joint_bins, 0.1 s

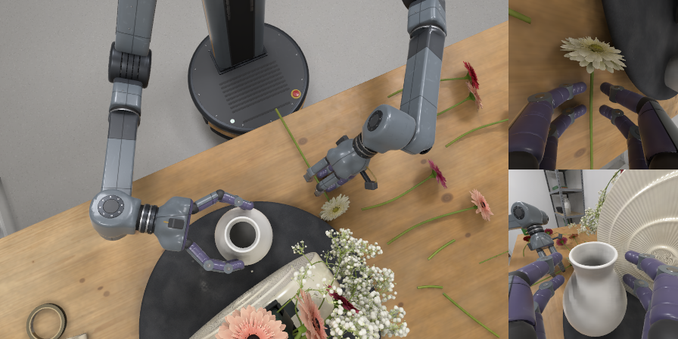R joints 18 29 16 80 -85 81 -161, 710 -326 202, 53 81 -24, 84 -55 0, 104, tips 22 -61 176, 22 63 176, -22 63 176, -22 -63 176. L joints 50 23 -52 78 -111 74 -51, 669 -76 30, 12 -49 -86, -1 -87 50, 21, tips 22 20 176, 22 -21 176, -22 -21 176, -22 21 176. Torso joints 687. Camera 740 -307 1000, -18 8 -98, 41 91 0

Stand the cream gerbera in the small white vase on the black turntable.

128 128 128 128 128 128 128 162 128 126 128 128 126 128 128 126 128 128 130 128 128 128 128 128 128 128 128 23 128 126 128 128 129 128 128 129 128 128 127 128 128
